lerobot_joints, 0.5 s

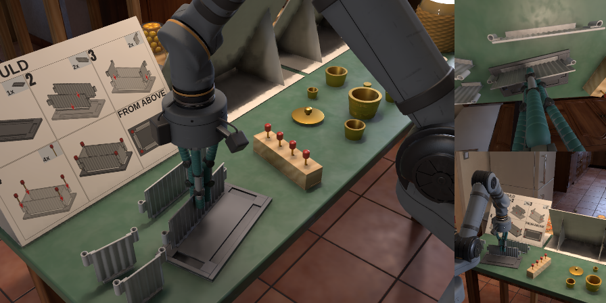R joints 22 -29 35 105 -11 45 -47, 575 -15 59, 1 0 -100, 67 -74 0, 7. Torso joints 722. Base. Camera 106 425 614, 55 -60 -58, -75 -66 -2
{"j1.pos": 22.2, "j2.pos": -28.9, "j3.pos": 35.5, "j4.pos": 105.3, "j5.pos": -11.5, "j6.pos": 45.1, "j7.pos": -47.1, "grip.pos": 6, "t1.pos": 721.9, "forward.pos": 0.0, "left.pos": 0.0, "turn_left.pos": 0.0}

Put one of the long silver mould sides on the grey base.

{"j1.pos": 22.2, "j2.pos": -28.9, "j3.pos": 35.4, "j4.pos": 105.4, "j5.pos": -11.5, "j6.pos": 45.0, "j7.pos": -47.1, "grip.pos": 22, "t1.pos": 721.8, "forward.pos": 0.0, "left.pos": 0.0, "turn_left.pos": 0.0}
